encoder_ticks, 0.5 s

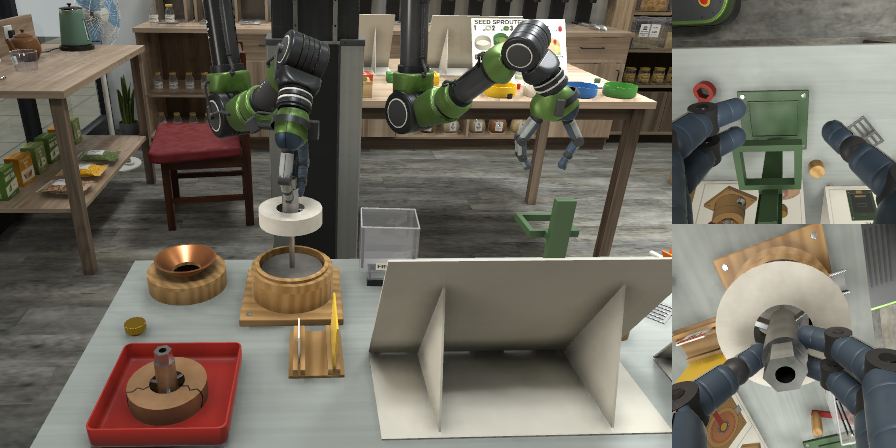R joints -31 4 121 -27 -95 -146, 460 -55 968, -2 -3 -100, -97 23 1, 18, tips 0 -19 144, 12 17 146, -12 15 146. L joints 33 -4 133 -30 -99 -143, 345 454 982, 0 0 -100, 13 99 0, 55, tips 0 37 145, 12 -35 146, -12 -36 146. Torso joints 656. Base. Camera 1419 -36 1356, -90 6 -43, 6 100 1
1696,2092,3428,1736,966,384,18,0,-19,144,12,17,146,-12,15,146,2418,2000,3562,1706,921,426,55,0,37,145,12,-35,146,-12,-36,146,656,0,0,2048

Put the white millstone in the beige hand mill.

1696,2084,3419,1735,981,392,3,0,6,132,12,-8,132,-12,-7,136,2419,1999,3562,1707,922,426,55,0,37,145,12,-36,146,-12,-35,147,657,0,0,2048
